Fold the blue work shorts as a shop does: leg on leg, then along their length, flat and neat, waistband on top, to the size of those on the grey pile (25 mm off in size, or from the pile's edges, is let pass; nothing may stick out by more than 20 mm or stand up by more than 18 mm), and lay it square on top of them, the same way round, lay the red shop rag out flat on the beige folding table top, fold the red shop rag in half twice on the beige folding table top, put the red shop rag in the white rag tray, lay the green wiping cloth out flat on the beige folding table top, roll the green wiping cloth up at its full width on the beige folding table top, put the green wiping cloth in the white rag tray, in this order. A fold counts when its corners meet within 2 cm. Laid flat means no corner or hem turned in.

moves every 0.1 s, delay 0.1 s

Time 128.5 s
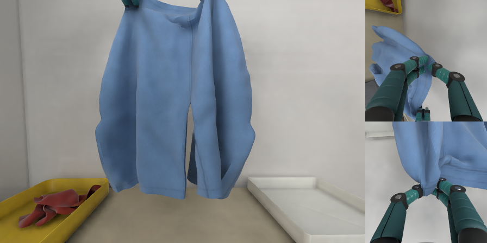C503 R516434330499570571400500499000t500495646i512511647m488511647e579426267 L469434330499571570500430571000t500508645i512496646m488497646e408419255 E500503

hold
hold
hold
hold
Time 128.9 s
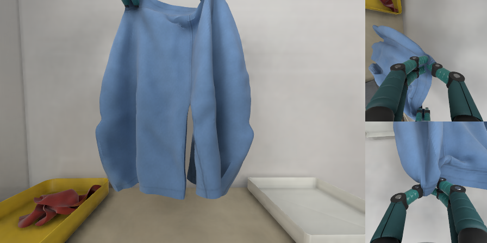C503 R516434330499570571400500499000t500495646i512511647m488511647e579426267 L469434330499571570500430571000t500508645i512496646m488497646e408419255 E500503

hold
hold
hold
hold
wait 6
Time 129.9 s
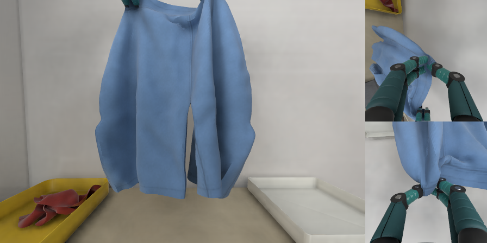C503 R516434330499570571400500499000t500495646i512511647m488511647e579426267 L469434330499571570500430571000t500508645i512496646m488497646e408419255 E500503

R497500501500498499500 L497500497500499498500
R493500503501496499500 L493500494500498496500
R490500504501493498500 L488500491500497495500
R487500504502492497500 L486501489499496494500
